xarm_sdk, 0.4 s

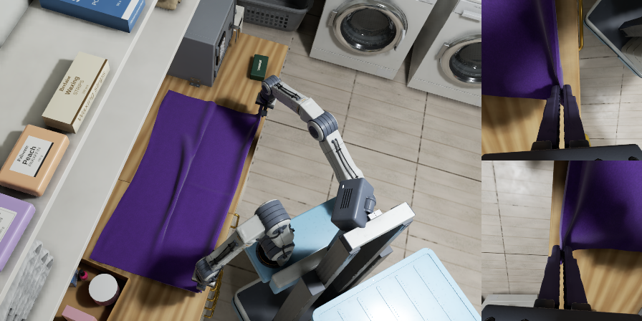R 854 -95 903, 10 0 -99, 70 71 8, 4. L 291 484 903, 5 5 -100, -70 -71 -7, 4. Camera -146 737 2822, 38 -29 -88, -48 -87 8
right.set_servo_cartesian([854.4, -94.6, 903.1, 175.7, 4.1, 135.1])
right.set_gripper_position(44)
left.set_servo_cartesian([291.3, 484.4, 903.0, -175.8, 0.1, -44.8])
left.set_gripper_position(46)

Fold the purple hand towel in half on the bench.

right.set_servo_cartesian([826.5, -123.0, 884.2, 176.0, 4.0, 135.1])
right.set_gripper_position(16)
left.set_servo_cartesian([264.2, 458.2, 884.1, -176.1, 0.1, -44.8])
left.set_gripper_position(0)
